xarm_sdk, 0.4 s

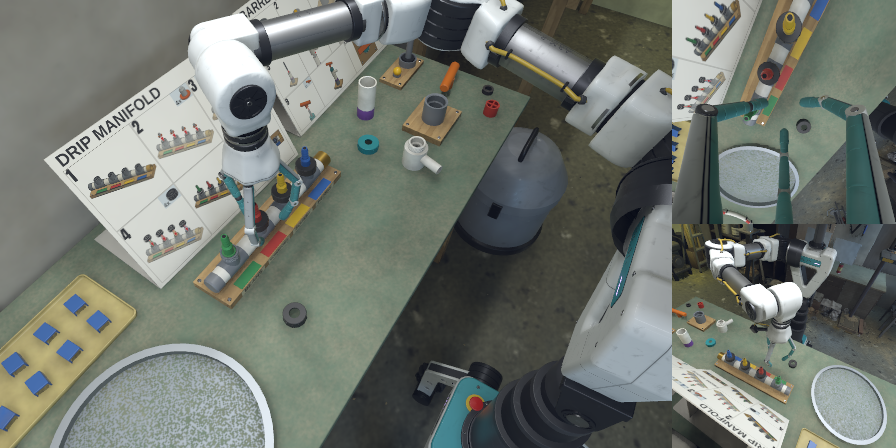R 573 58 149, 1 0 -100, -100 6 -1, 55, tips 0 -34 199, 30 17 200, -29 17 200. Base. Camera 223 403 827, 29 -49 -82, -85 -52 1
arm.set_servo_cartesian([572.7, 58.4, 148.7, -179.5, -0.1, -93.5])
arm.set_gripper_position(270)
arm.move_thumb(0.0, -34.0, 199.0)
arm.move_index(30.1, 16.6, 199.6)
arm.move_middle(-29.3, 17.4, 199.7)
base.move(0.0, 0.0, 0.0)

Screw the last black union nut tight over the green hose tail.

arm.set_servo_cartesian([497.3, 110.4, 86.4, -179.8, -0.3, -43.3])
arm.set_gripper_position(271)
arm.move_index(29.3, 17.2, 199.6)
arm.move_middle(-29.0, 17.7, 199.7)
base.move(0.0, 0.1, 0.0)
